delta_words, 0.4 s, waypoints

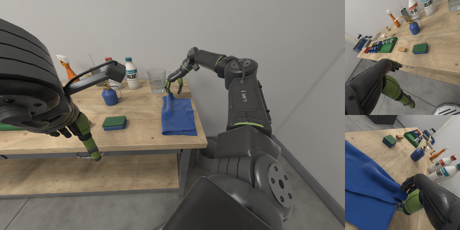R 11 330 626, -2 100 0, -99 -2 -12, 38, tips 15 20 125, 21 73 126, 4 74 125, -12 75 121, -28 76 109. L -210 229 180, 0 100 0, 73 0 -68, 96, tips 15 12 123, 21 -106 124, 4 -106 125, -13 -107 122, -28 -104 102. Head -47 39. Camera 394, 0 63 78, 100 0 0

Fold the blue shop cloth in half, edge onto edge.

R right 17 down 31 near 24 ccw 8 tipleft 1 open 2t500499500i500501500m500501500r500501500l500501500 L right 1
